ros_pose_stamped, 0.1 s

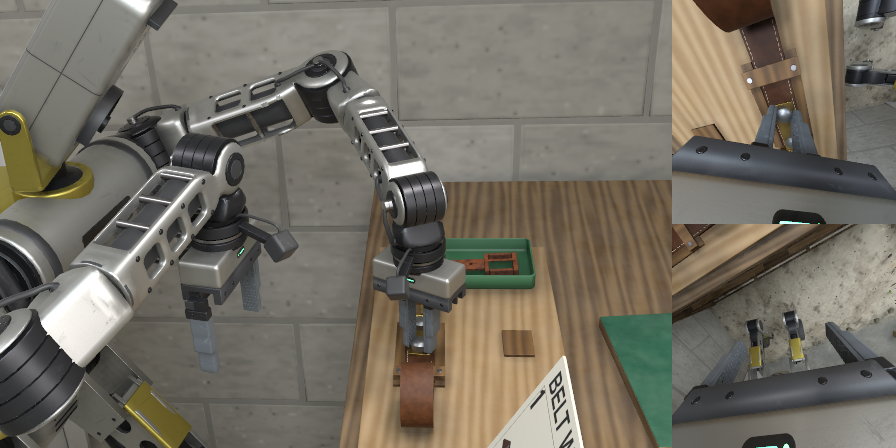R 330 -117 162, 0 0 -100, 0 -100 0, 110. L 503 75 41, 0 0 -100, -96 29 0, 21. Camera 740 -880 764, -30 82 -48, 95 31 -6
right_pose: {position: {x: 0.3301, y: -0.1170, z: 0.1620}, orientation: {x: -1.000, y: 0.000, z: 0.000, w: 0.000}}
right_gripper: {position: 0.1100}
left_pose: {position: {x: 0.5035, y: 0.0753, z: 0.0410}, orientation: {x: -0.598, y: 0.802, z: -0.001, w: 0.001}}
left_gripper: {position: 0.0207}

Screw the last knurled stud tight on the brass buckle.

right_pose: {position: {x: 0.3302, y: -0.1171, z: 0.1619}, orientation: {x: -1.000, y: 0.000, z: 0.000, w: 0.000}}
left_pose: {position: {x: 0.5035, y: 0.0753, z: 0.0420}, orientation: {x: -0.398, y: 0.917, z: -0.002, w: 0.001}}
left_gripper: {position: 0.0005}
